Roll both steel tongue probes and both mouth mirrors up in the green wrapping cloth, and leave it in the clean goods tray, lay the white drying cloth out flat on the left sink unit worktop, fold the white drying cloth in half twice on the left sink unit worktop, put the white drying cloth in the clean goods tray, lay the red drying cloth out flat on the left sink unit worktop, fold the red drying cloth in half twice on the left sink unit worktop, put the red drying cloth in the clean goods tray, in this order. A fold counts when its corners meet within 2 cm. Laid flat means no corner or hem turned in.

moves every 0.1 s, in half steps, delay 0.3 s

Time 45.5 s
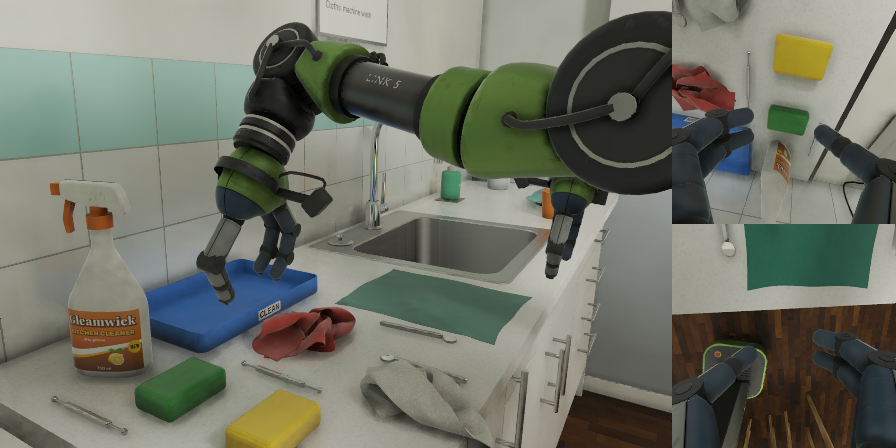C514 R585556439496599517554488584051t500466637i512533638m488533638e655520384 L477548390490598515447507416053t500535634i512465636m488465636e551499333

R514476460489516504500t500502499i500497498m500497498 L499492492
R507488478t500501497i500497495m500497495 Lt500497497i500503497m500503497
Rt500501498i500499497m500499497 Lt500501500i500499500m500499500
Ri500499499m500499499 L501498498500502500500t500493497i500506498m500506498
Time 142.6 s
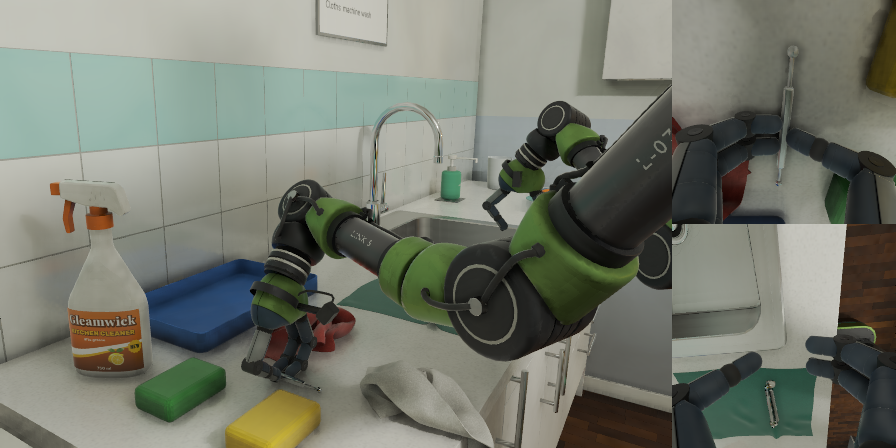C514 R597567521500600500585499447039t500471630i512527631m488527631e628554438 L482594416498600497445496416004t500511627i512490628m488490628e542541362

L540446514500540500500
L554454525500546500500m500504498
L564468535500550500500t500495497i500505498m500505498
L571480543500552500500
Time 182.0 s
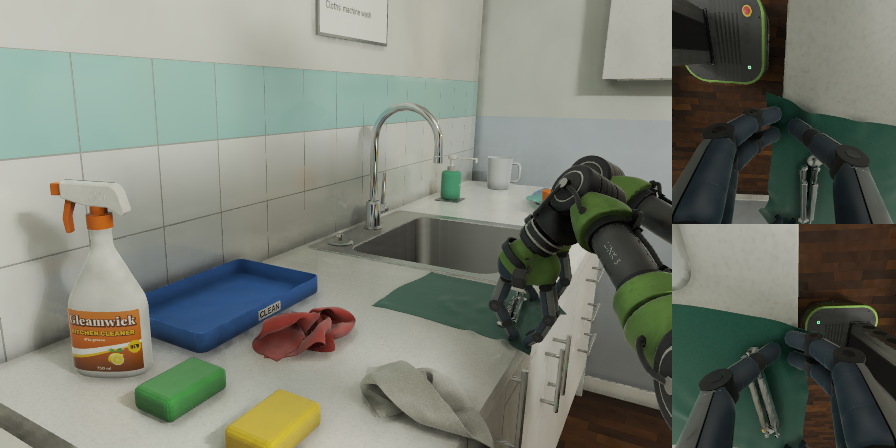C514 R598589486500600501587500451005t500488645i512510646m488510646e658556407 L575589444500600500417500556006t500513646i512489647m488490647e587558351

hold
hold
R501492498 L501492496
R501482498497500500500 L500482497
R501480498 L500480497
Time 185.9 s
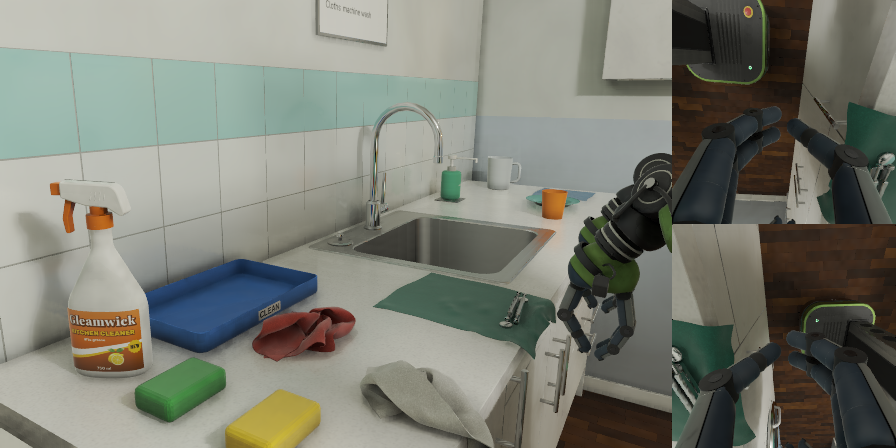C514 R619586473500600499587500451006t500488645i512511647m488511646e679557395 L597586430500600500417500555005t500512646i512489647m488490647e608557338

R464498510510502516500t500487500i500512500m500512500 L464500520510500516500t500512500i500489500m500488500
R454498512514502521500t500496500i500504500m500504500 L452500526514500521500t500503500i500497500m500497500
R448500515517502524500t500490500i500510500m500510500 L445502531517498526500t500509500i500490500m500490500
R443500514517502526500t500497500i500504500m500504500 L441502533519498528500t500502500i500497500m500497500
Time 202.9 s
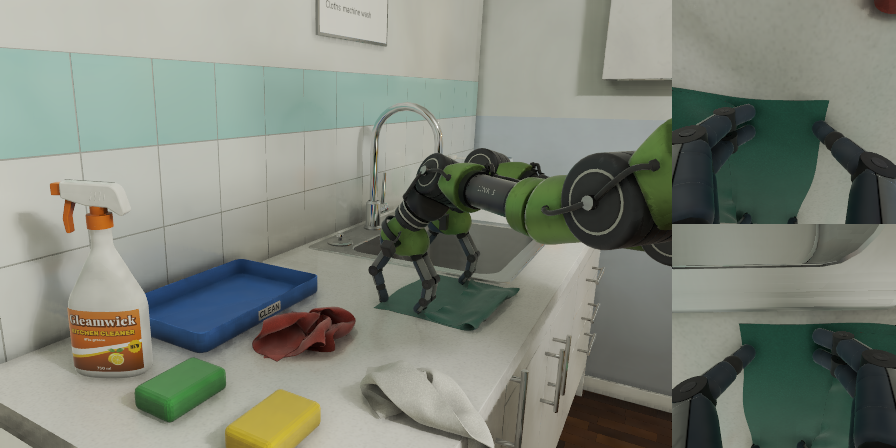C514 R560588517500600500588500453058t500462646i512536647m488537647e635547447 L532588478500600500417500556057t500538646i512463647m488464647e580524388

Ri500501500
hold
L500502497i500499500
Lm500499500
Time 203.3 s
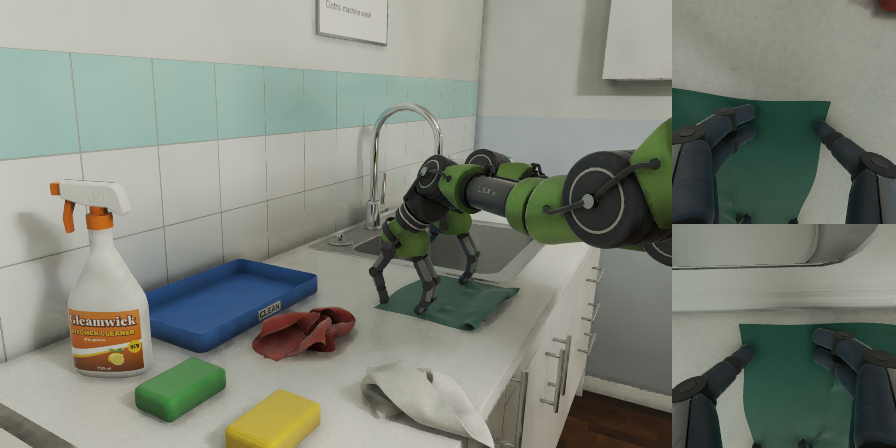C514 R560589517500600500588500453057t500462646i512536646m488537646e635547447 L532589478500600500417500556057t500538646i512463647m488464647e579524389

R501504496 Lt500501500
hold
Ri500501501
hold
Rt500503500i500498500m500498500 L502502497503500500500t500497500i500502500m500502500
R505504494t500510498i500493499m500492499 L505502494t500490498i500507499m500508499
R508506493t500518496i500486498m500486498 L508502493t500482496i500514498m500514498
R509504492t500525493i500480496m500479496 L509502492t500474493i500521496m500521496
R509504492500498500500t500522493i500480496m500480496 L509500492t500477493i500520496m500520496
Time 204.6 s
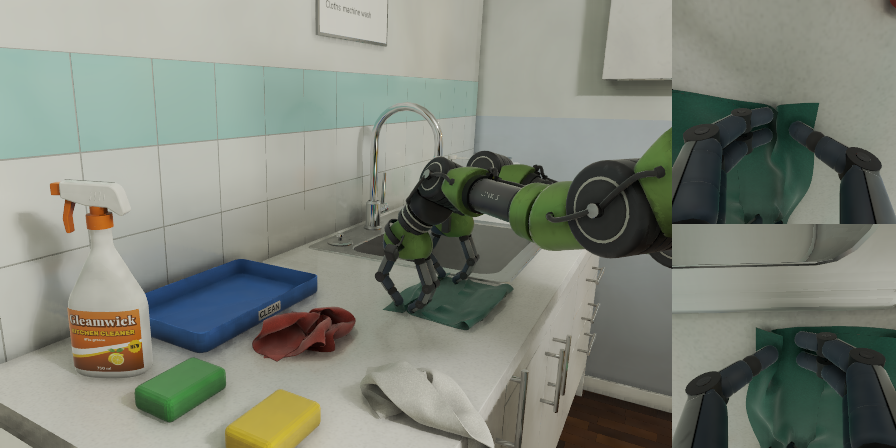C514 R561590516500600500588500453008t500490638i512515642m488515642e636548446 L534589478500600501417500556006t500509638i512486642m488486643e581526387

R511502493t500496504i500502503m500502503 L509500492
R511504493t500499502i500501502m500501502 L509504492t500501501i500498501m500499501
R511506493t500499501 L509506492t500493498i500505499m500506499
R511508493t500504499i500497500m500497500 L509506492t500484494i500511497m500512496
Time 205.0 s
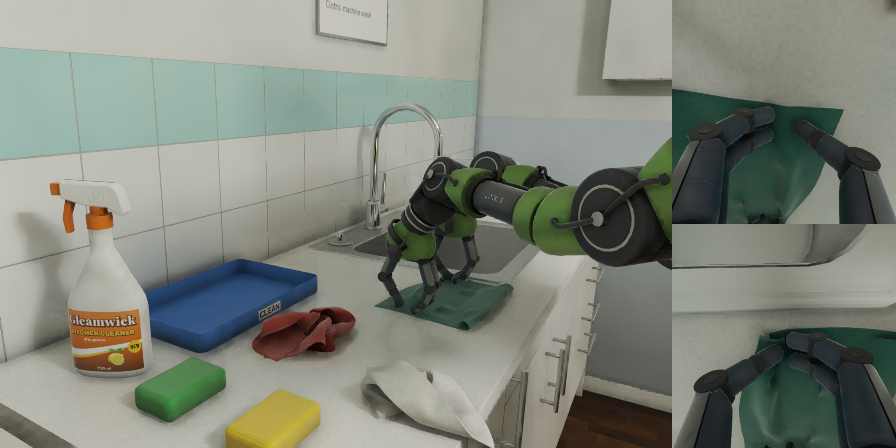C514 R563589516500600500588500453005t500489642i512511643m488511643e637549445 L535589477500600501417500556021t500519644i512482645m488481646e581528386

R512508491t500506498i500496499m500496499 L510504490t500478490i500516495m500516494
R512506491t500512495i500492497m500492497 L510502490t500482492i500514496m500514495
R512506491t500514493i500489496m500490496 L509500492i500511497m500511497
R512504491t500514493m500490496 L509500492t500489495
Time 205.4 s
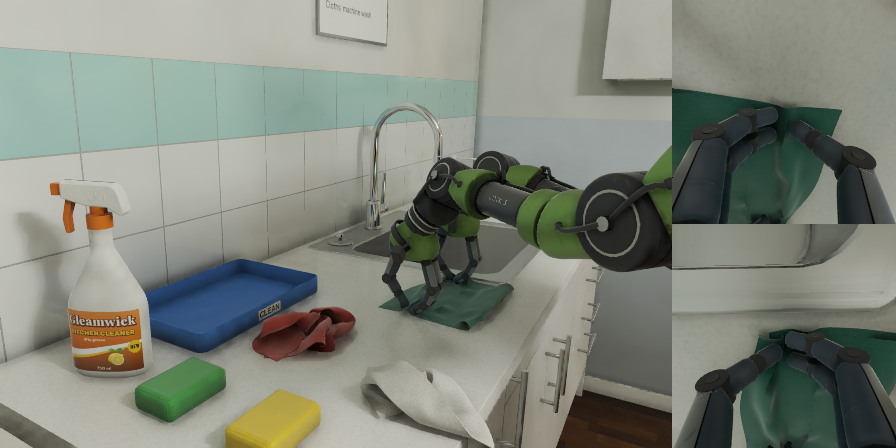C514 R564590515500600500588501453000t500491642i512508643m488508643e638549444 L536590476500600501417500556000t500507640i512490643m488491643e582529385

R511504493t500511495i500490497m500491497 L507502491t500488495
R508504493 Li500511496m500510496
Rt500511495 L505504494t500487494m500511496
Ri500491497m500491497 Lt500486493
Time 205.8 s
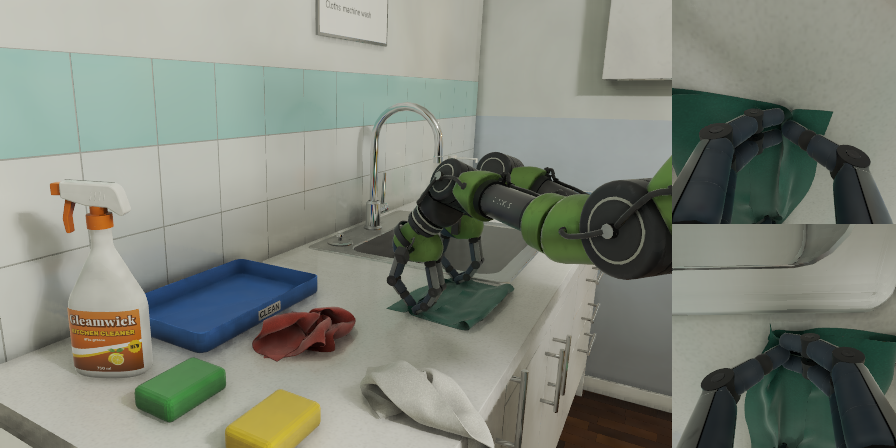C514 R566590514500600500588500453000t500497639i512504642m488504642e639550443 L538590475500600501417500556000t500507640i512492643m488493643e583531383

R504506495t500512494m500491496 Li500512495m500512495
Ri500491496
Rt500513494i500491496m500490496 L501504496
hold
hold
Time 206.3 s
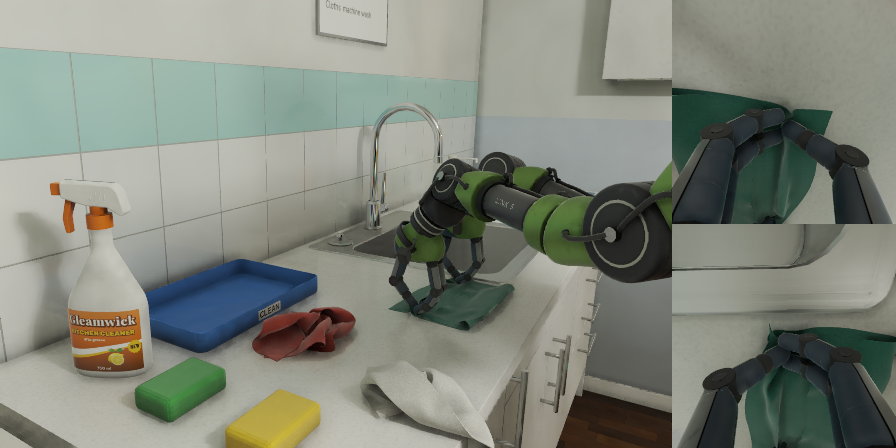C514 R566590514499600500588501453000t500497641i512503643m488503643e640550443 L538590475500600501417500556000t500506641i512492643m488493644e584531383

R502504497t500513493i500490495 L501500496
R502500497m500489495 L501496496
R501494498t500514493 L500490497
R500486497i500489495 L497484498i500510496
R496478499500500500500 L496476499
R492472501t500514492 L494470501t500487494
R489468504i500488495 L490468503m500512495
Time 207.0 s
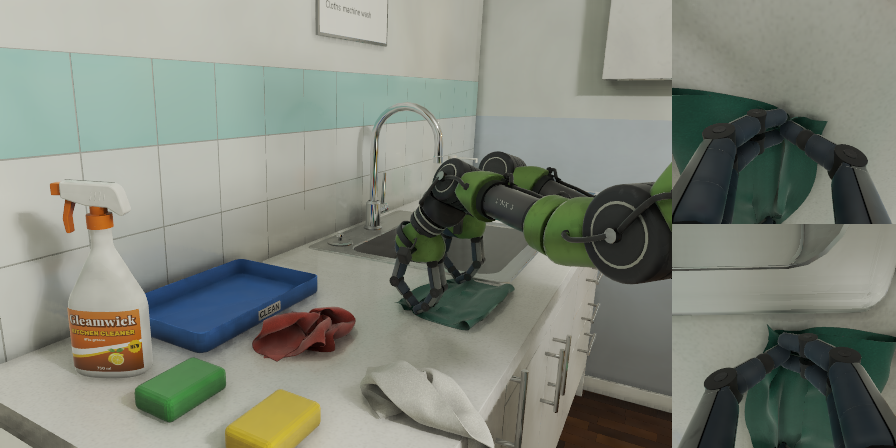C514 R566589514500600500588500453000t500498641i512503643m488503644e640550443 L538589475500600501417500556000t500504640i512494643m488493644e584531383

R487468507 L489468504i500510496
R487472507t500514492m500488494 L489472504t500487493i500511495
R489478504i500488494 L492478504t500486493m500513494
R494486501 L494484501500502500500
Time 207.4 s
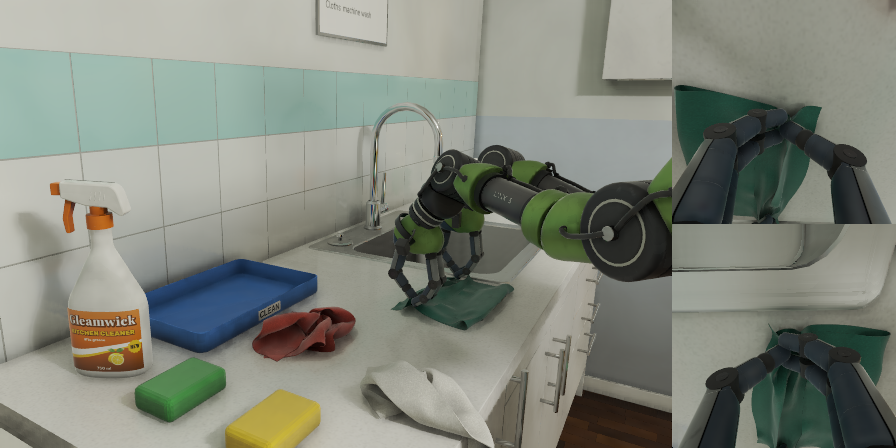C514 R565585515500600500588500453000t500499641i512503644m488503644e638549445 L537585475500600501417500556000t500504641i512494643m488493644e583530384

hold
Li500512495m500514494
L502498497
hold
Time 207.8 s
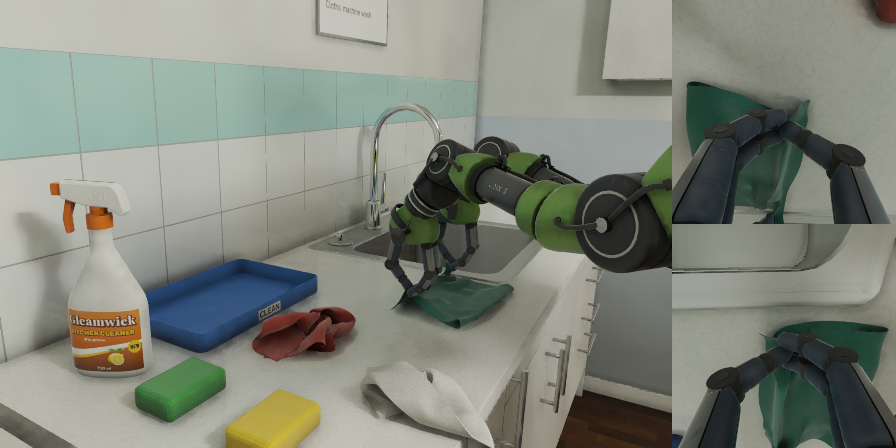C514 R563582516500600500588500453000t500499641i512503644m488503644e636548446 L536582476500600501417500556000t500504641i512494644m488493644e582529385

Lt500486492
Li500512494
Lt500485492
R500498497 L500498497
R494498501 L496498499
R487496507 L492498501m500515493
R478496515 L483498505
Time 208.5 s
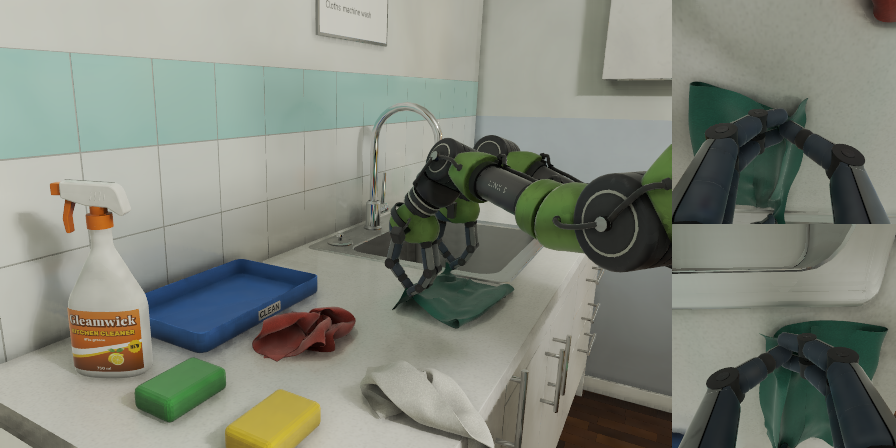C514 R563582516500600500588500453000t500499641i512503644m488503644e636548446 L536581476500600501417500556000t500504641i512495644m488493645e582529385

R471498520 L478500508
R466498524 L474498510
R463498524 L474498510500498500500
R463496524 L474498510
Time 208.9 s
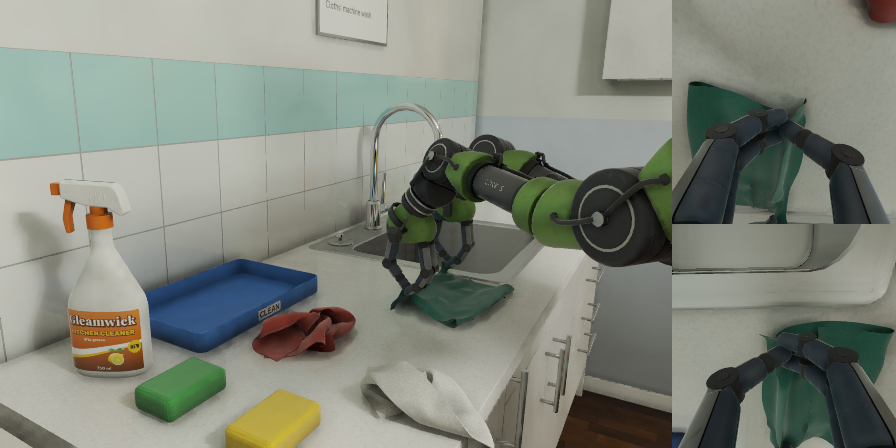C514 R560582518500600500588500453000t500499641i512503644m488503644e634546448 L534582477500600501418500557000t500504642i512495644m488493645e581527386

R463496524 L473498512
R465496526 L473500512
R465498526 L474498510
R468498521 L478498508
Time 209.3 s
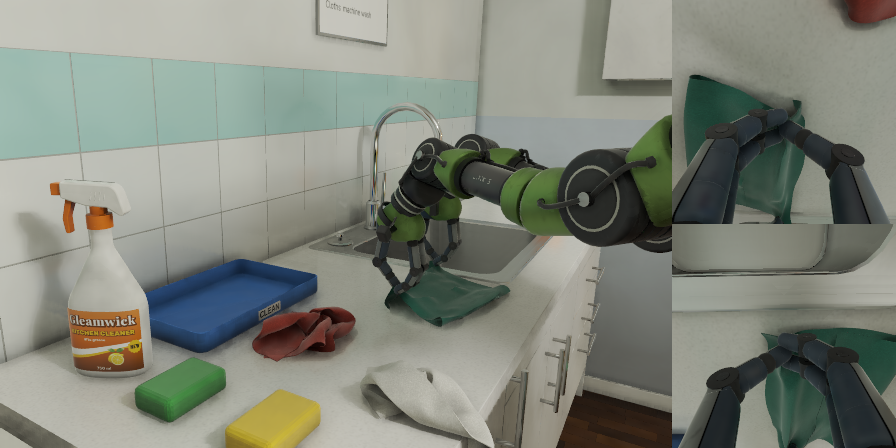C514 R554582523500600499588500453000t500499641i512503644m488503644e629542453 L529582480501600500417500556000t500504642i512495644m488493645e578522390

R502498497500500500500 L501498496
L509496492
R517498485
hold
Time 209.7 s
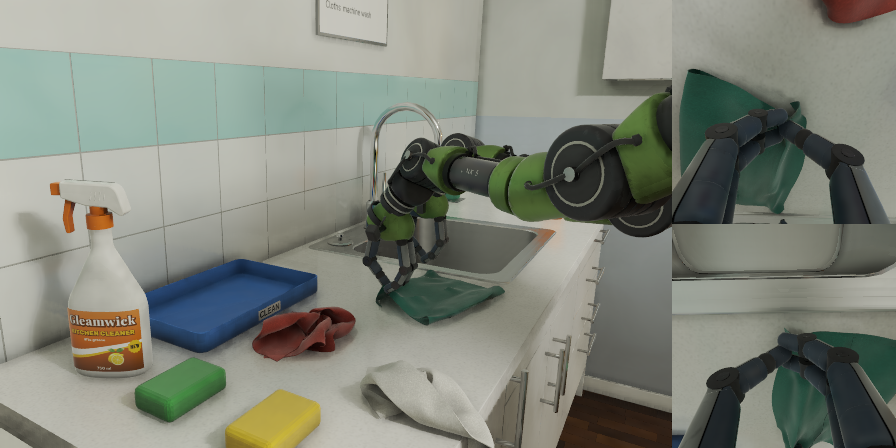C514 R549582526500600499588500453000t500499641i512503644m488503644e625538456 L526582482501600500417500556000t500504642i512495644m488493645e575517392

hold
hold
hold
hold
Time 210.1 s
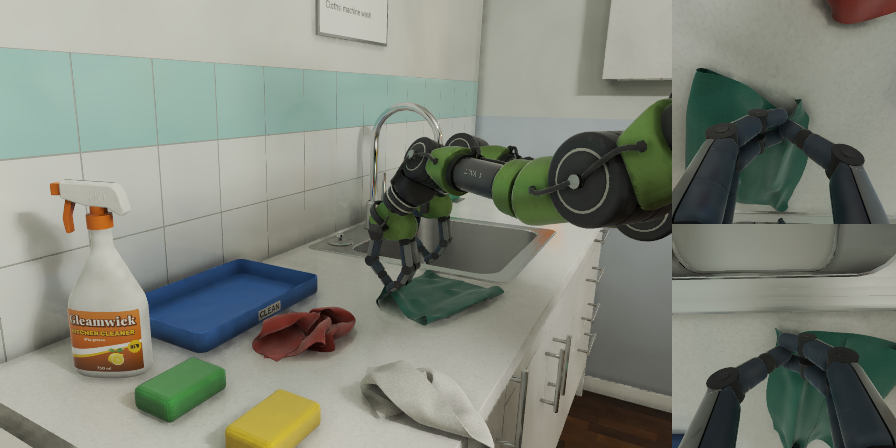C514 R551582525500600499588500453000t500499641i512503644m488503644e627539455 L527582481500600501417500556000t500504642i512495644m488493645e576519391

hold
hold
R505498491
R508500486t500506497i500494497m500494498
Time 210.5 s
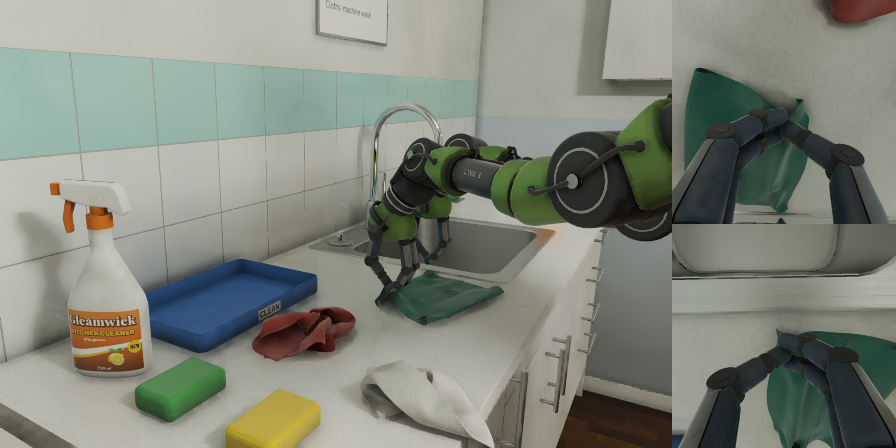C514 R551582525500600499588500453000t500499641i512503644m488503644e627539455 L527582481500600500417500556000t500504642i512495644m488493645e576519391

R513502477500502497500t500489502i500510501m500510501
R516502470t500488505i500510503m500509503
R519506466498502496500t500480504i500516502m500517502
R518508468500502497500t500477503i500522502m500522502
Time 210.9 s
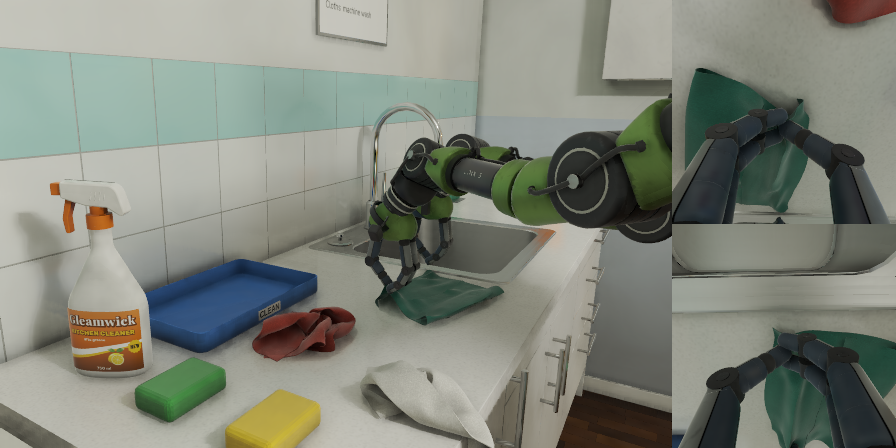C514 R552582523500600499588499453000t500497641i512504644m488504644e627540454 L527582481500600500417500556000t500504642i512495644m488493645e576519391

R515514474500502497500t500478501i500522501m500522501
R513522480t500485500
R510524487i500509500
R506520492
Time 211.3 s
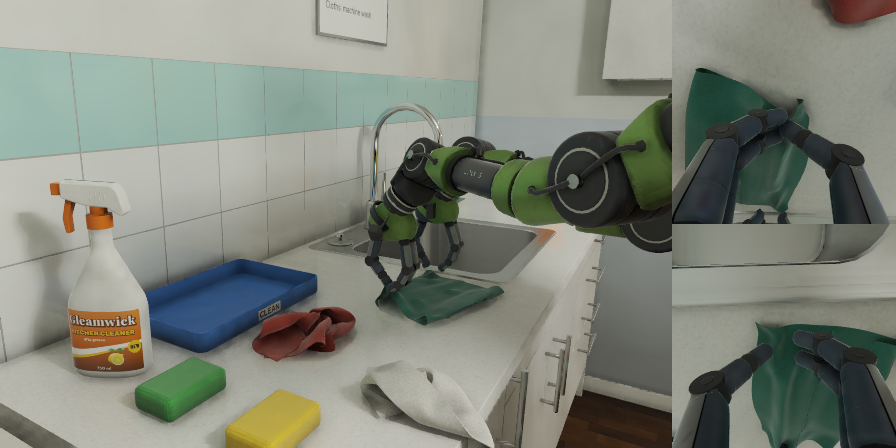C514 R555584519502600499588498452035t500473646i512525647m488525647e630543450 L527582481500600500417500556000t500504642i512495644m488493645e576519391

hold
hold
hold
hold
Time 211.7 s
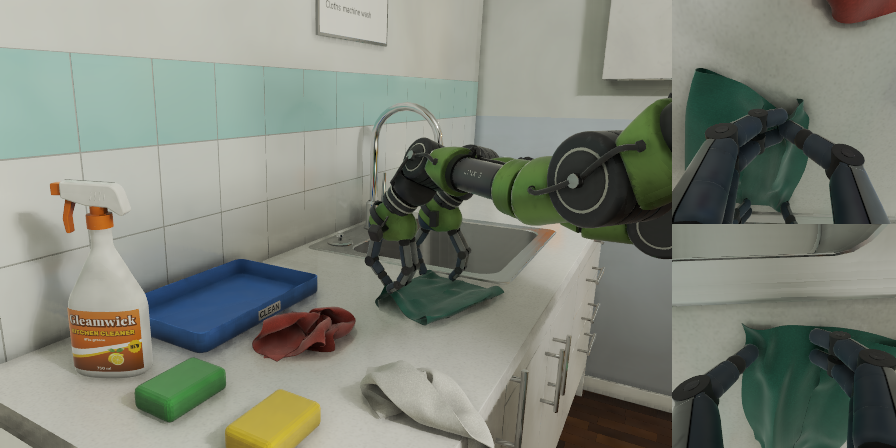C514 R556588517503600499587497452051t500465646i512534647m488533647e631545449 L527582481500600500417500556000t500504642i512495644m488493645e576519391

R501500498
R501504498
R502510497
R502510497
R502512497
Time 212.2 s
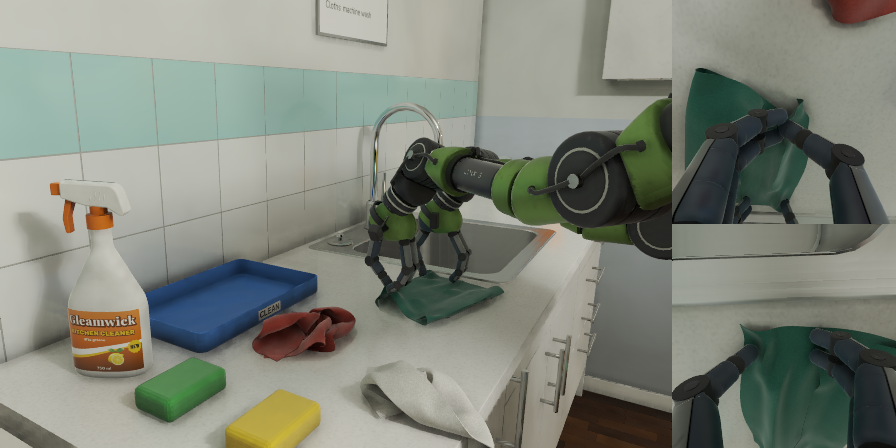C514 R556588517503600499587497452052t500465646i512534647m488533647e631545449 L527582481500600500417500556000t500504642i512495644m488493645e576519391

R502510497t500499500
R502508497
hold
R502506497498500496500
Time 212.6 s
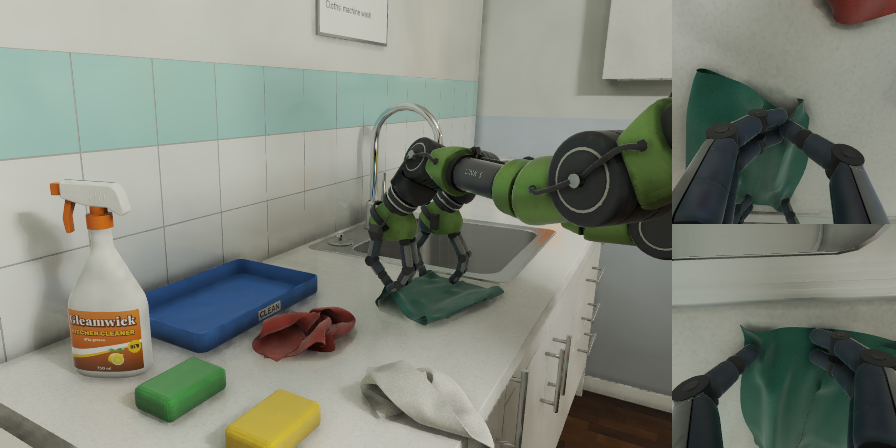C514 R556589518502600499588498452051t500466645i512534647m488533647e631545449 L527582481500600501417500556000t500504642i512495644m488493645e576519391

Rt500498501
hold
hold
R504506495t500502501i500498500m500498500
R505506494498502496500t500506499i500494499m500494499
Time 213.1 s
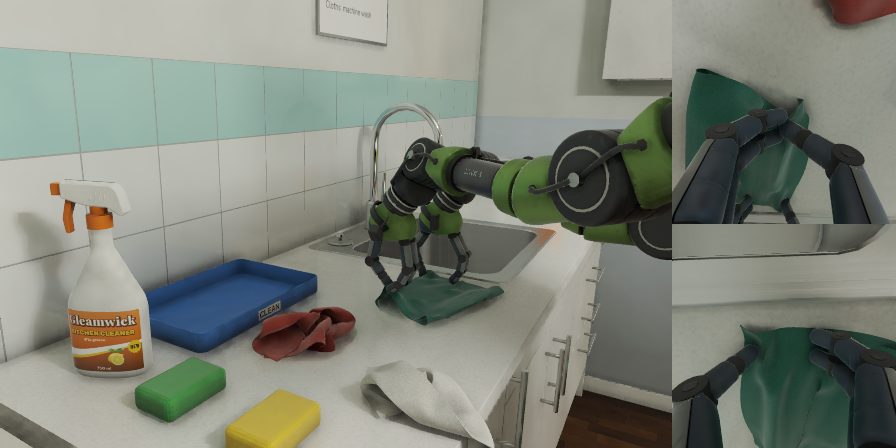C514 R556589518502600499588498452051t500466645i512534647m488533647e631545449 L527582481500600501417500556000t500504642i512495644m488493645e576519391

R508506493t500514497i500489498m500489498
R509506492t500522494i500483496m500483496
R510506490498500496500t500522494i500483496m500483496
R509502492t500513497i500488498
R508500493t500504500i500494500m500494500
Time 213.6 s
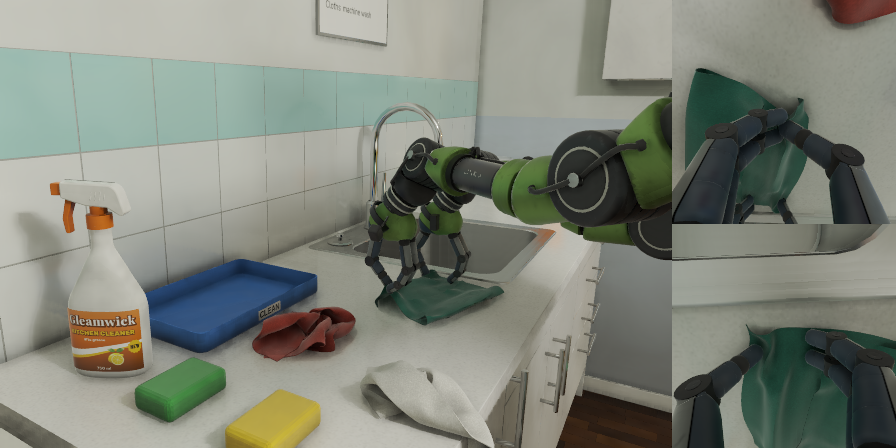C514 R557589517503600499587497451030t500477643i512525645m488524645e631545449 L527582481500600500417500556000t500504642i512495644m488493645e576519391

R507500495498500499500t500498503i500499502m500499502
R507502495t500496503m500501502
R508504493t500493503i500505502m500505502
R508504493500500497500t500491504i500507503m500507503
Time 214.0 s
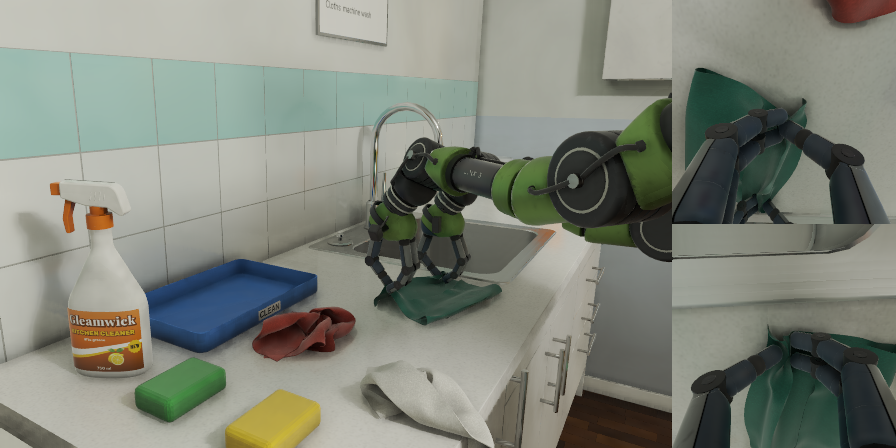C514 R558590516504600498587495451007t500489640i512513643m488513643e632545448 L527582481500600500417500556000t500504642i512495644m488493645e576519391

R508506493t500491504i500507503m500507503
R508506493t500495503i500502502m500502502
R508508493t500499501i500498500m500498500
R508508493497500498500t500502500i500495499m500495499
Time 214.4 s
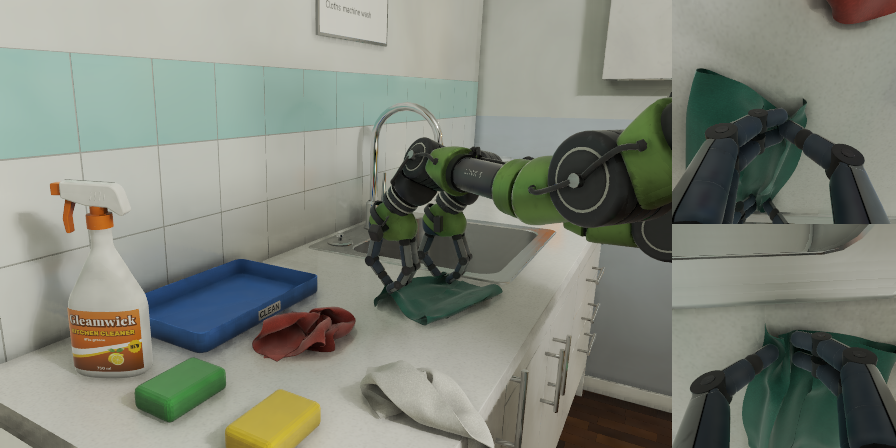C514 R559589516505600498587495451015t500485643i512517646m488517646e632545448 L527582481500600500417500556000t500504642i512495644m488493645e576519391

Rt500502500i500497499m500496499
Rt500500501m500499500
hold
Rt500497502i500501501
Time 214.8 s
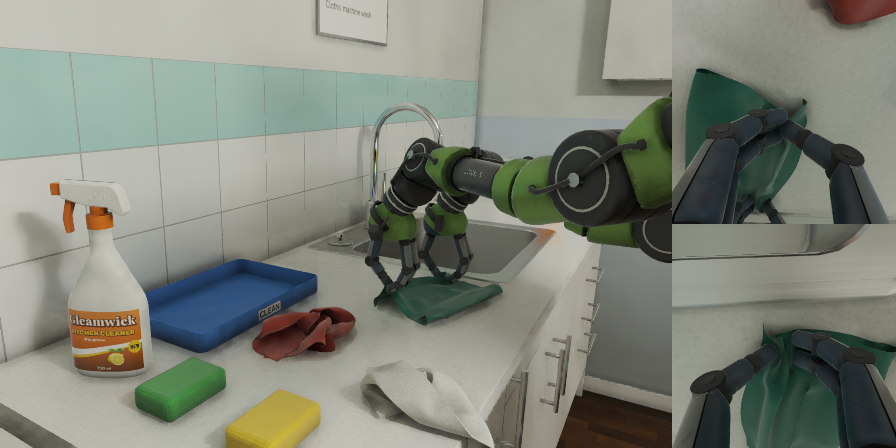C514 R559589516505600497587494451011t500486643i512515645m488514646e632546448 L527582481500600500417500556000t500504642i512495644m488493645e576519391

R504508495t500497502
Rt500497502m500501501
hold
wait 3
R507508495t500500501i500498500m500498500
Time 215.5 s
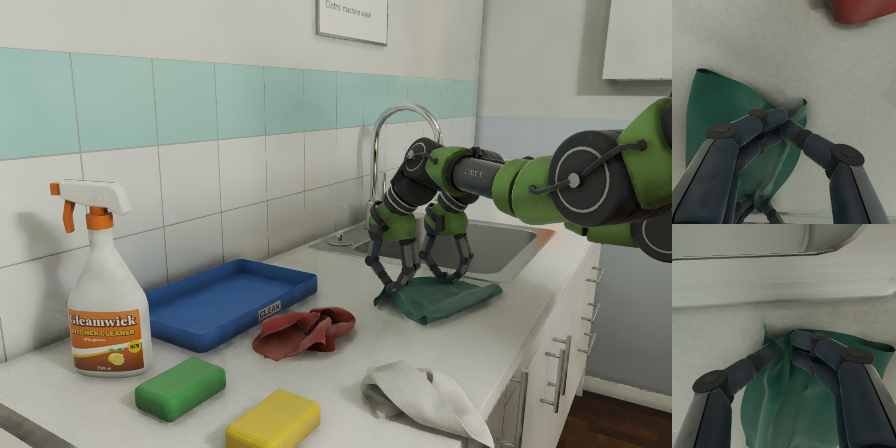C514 R559589515505600497587494451012t500486644i512515646m488515646e632546448 L527582481500600500417500556000t500504642i512495644m488493645e576519391

R508508493500500497500t500501500i500497499m500497499
R511508493t500506498i500493498m500493497
R511506493499500494500t500512495i500489496m500489495
R511506493t500517492i500485494m500485494
R508502493498500493500t500515493i500487495m500487495
R509504492496500492500
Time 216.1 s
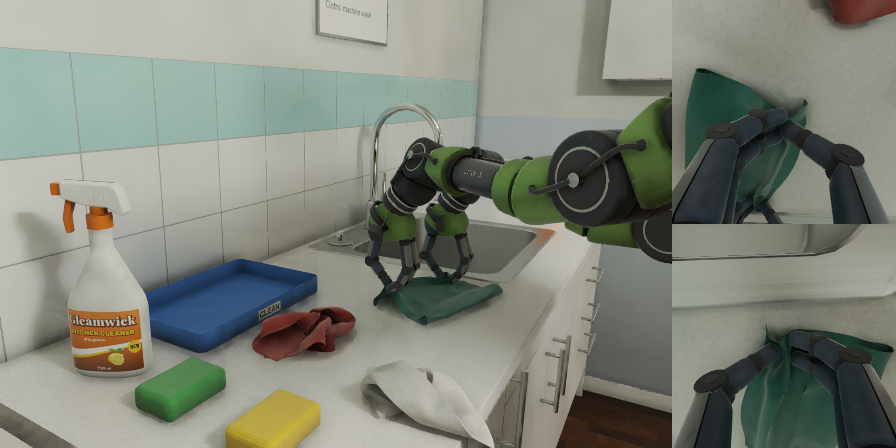C514 R560589515506600497587493451004t500490642i512511645m488511645e633546448 L527582481500600500417500556000t500504642i512495644m488493645e576519391

R509504492496500492500
Rt500516492
R505506494498500496500m500487494
hold
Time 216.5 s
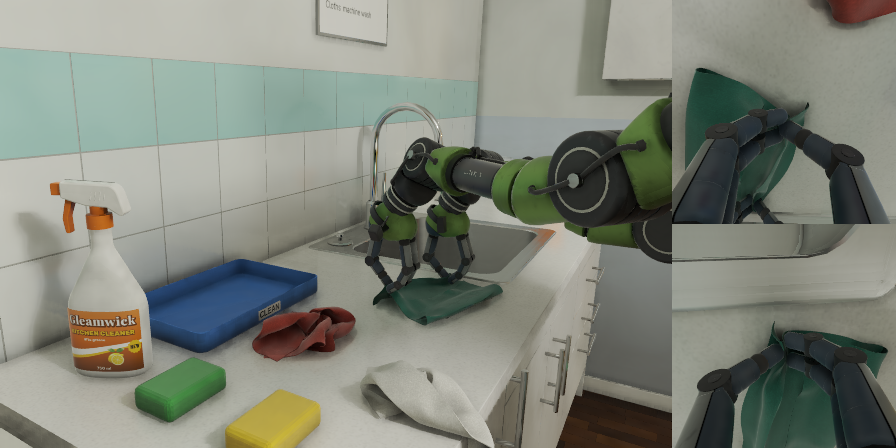C514 R561589515509599495587490451000t500492642i512508644m488508644e632545448 L527582481500600500417500556000t500504642i512495644m488493645e576519391

hold
hold
hold
R504502495
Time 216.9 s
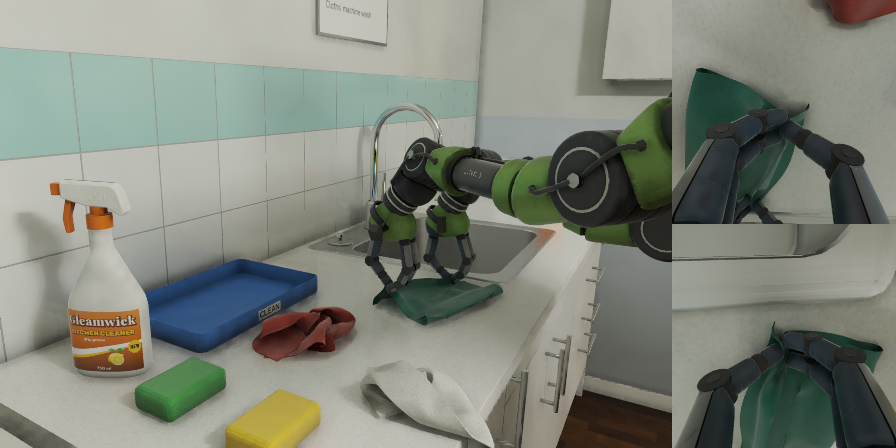C514 R562589514511599495587488451000t500492642i512508644m488508644e632545448 L527582481500600500417500556000t500504642i512495644m488493645e576519391

R502498497
R500492500500498503500
R495484503502498504500i500487494
R489478507504500511500
R483474512507500513500
R480476515506500515500
R478478518507500513500
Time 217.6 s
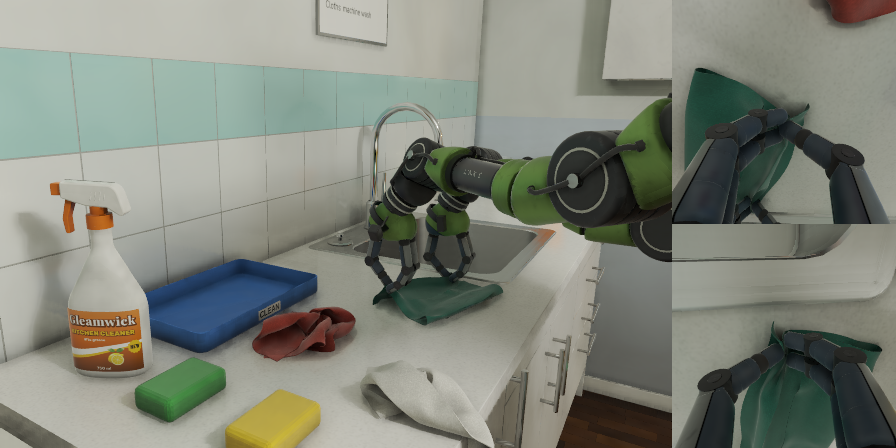C514 R561588515509599495587490452000t500492642i512508644m488508644e632545448 L527582481500600500417500556000t500504642i512495644m488493645e576519391

R474480520
R473482522
R475486519
R482490514
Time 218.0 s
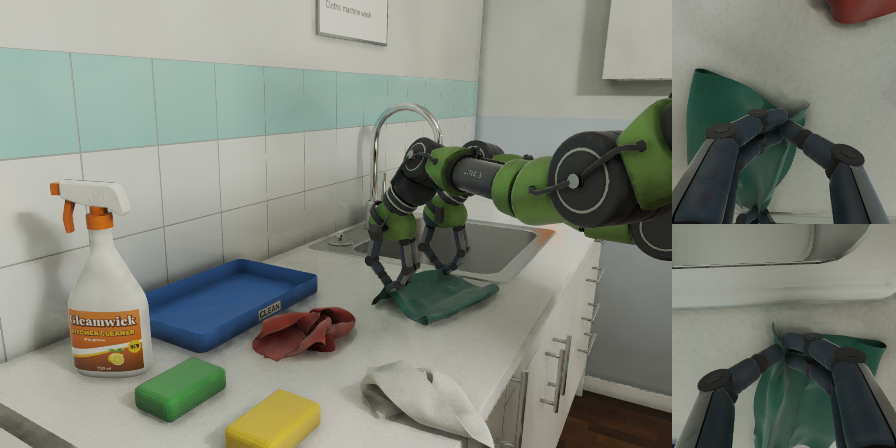C514 R557585518502600499587498452000t500492642i512508644m488508644e632545449 L527582481500600500417500556000t500504642i512495644m488493645e576519391

R489492507
hold
R498496499
hold
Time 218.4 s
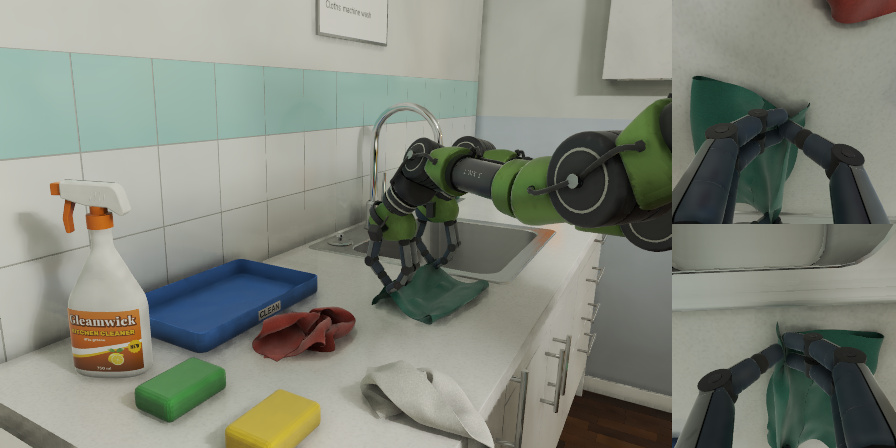C514 R554583521501600499587499451000t500492642i512508644m488508644e629542452 L527582481500600500417500556000t500504642i512495644m488493645e576519391

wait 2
R504488495502498501500 L505490494
R511478493 L509480492
R520462488502498501500 L517468485
R526452483502498501500 L523458480499500502500
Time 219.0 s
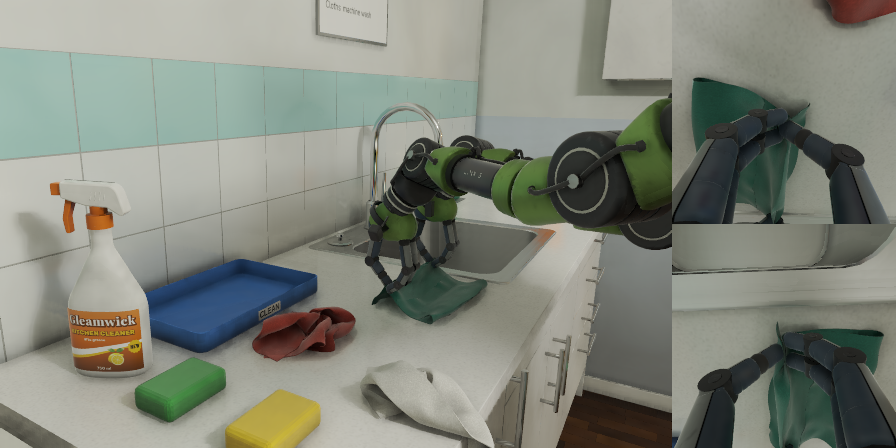C514 R554583521501600499588499452000t500492642i512508644m488508644e629542452 L527582481500600500417500556000t500504642i512495644m488493645e576519391

R532450479502498501500 L530456475
R538452474 L535458472
R544460471 L539464470
R548466469 L545472469
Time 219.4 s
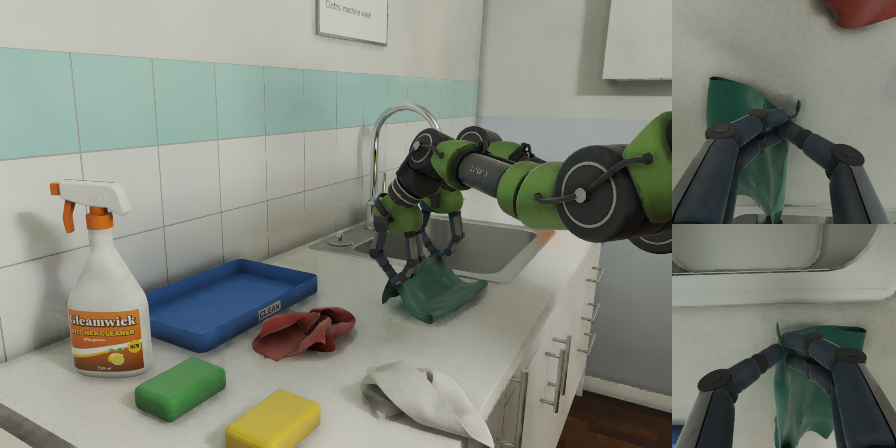C514 R557576519500600500588500453000t500492642i512508644m488508644e631544451 L530576479500600500417500556000t500504642i512495644m488493645e579524388

R552472467 L549480467
R553480465 L550486466
R554488464 L550492466
R555496462 L550498466
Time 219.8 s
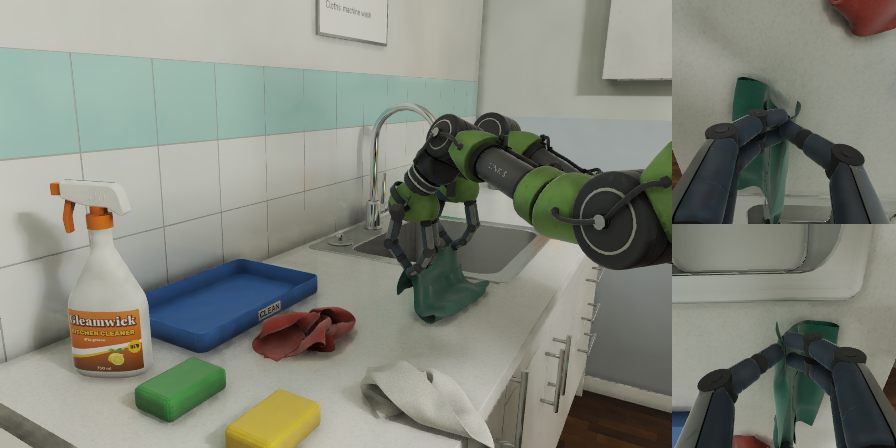C514 R564570515500600501588501453000t500492642i512508644m488508644e635547447 L537571474500600500417500556000t500504642i512495644m488493645e583530384

R555506462 L550506466
R554514464 L549514467
R553522465 L546522468
R550528468 L545528469
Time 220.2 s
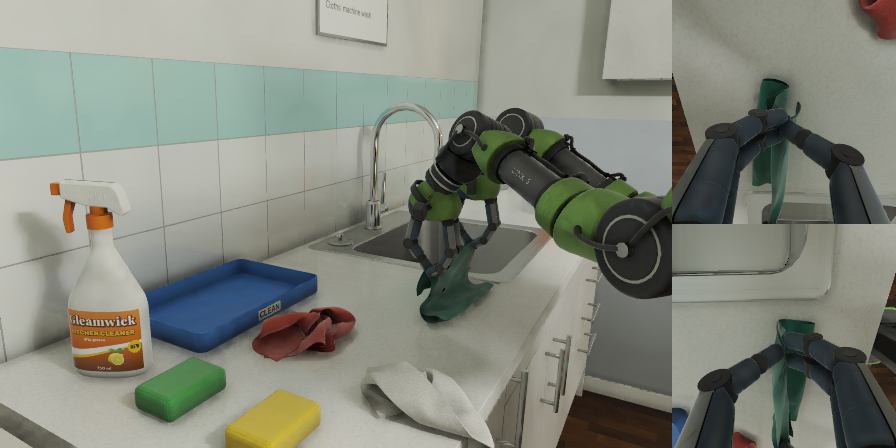C514 R573569509500600501588501453000t500492642i512508644m488508644e641551442 L545571469500600500417500556000t500504642i512495644m488493645e587536379

R546534470 L541534471
R542542472 L537538473
R535548474 L531544476
R530550478 L528546481
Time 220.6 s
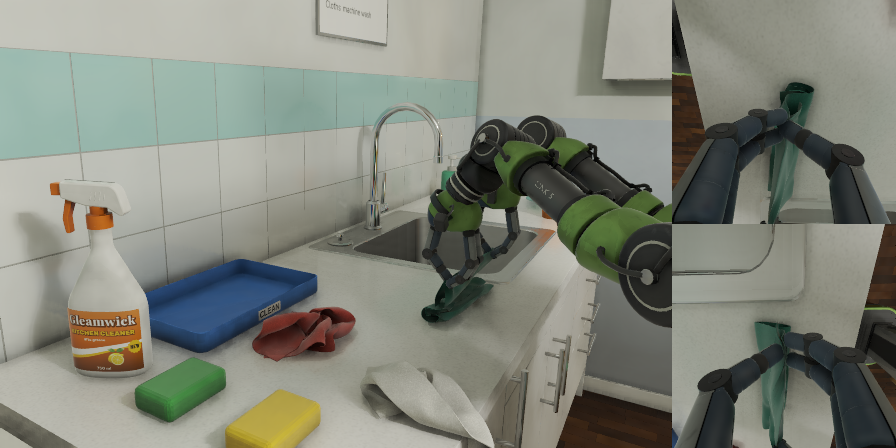C514 R581574504500600500588501453000t500492642i512508644m488508644e648555436 L552575464500600500417500556000t500504642i512495644m488493645e591541374

R524546483 L521544483
R518538486 L516534487
L509522492
R507510495
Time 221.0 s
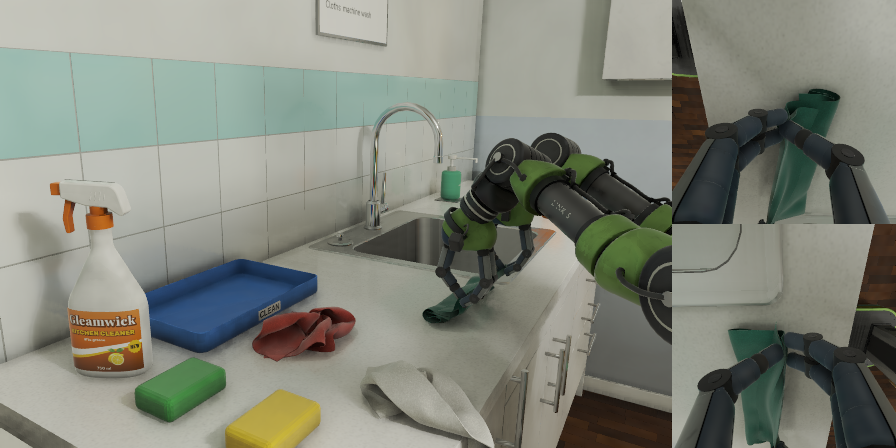C514 R586582501500600500588500453000t500492642i512508644m488508644e653557430 L557582461500600500417500556000t500504642i512495644m488493645e594544370

R502502497
hold
hold
L501498496
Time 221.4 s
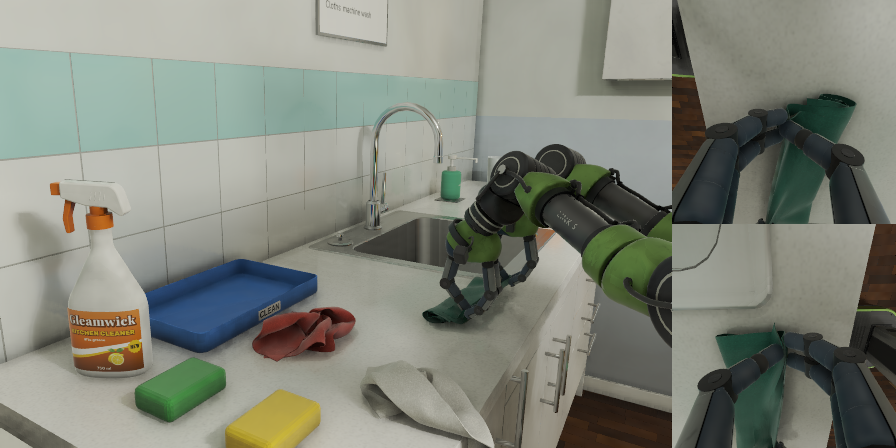C514 R587585500500600500588500453000t500492642i512508644m488508644e655557428 L558585460500600500417500556000t500504642i512495644m488493645e595545368

R502500497 L502500494
R504504495 L505504494
R508508493t500515493i500489495m500488495 L509508492t500487493i500511495m500513494
R512512491t500514494i500490496m500489496 L513510490500502500500t500495498i500505498m500507497
R514510488t500512494i500491496m500491496 L514510488t500509503i500493502m500494501
R517506488t500504499i500498499m500498499 L516506487t500513504i500489502m500491502
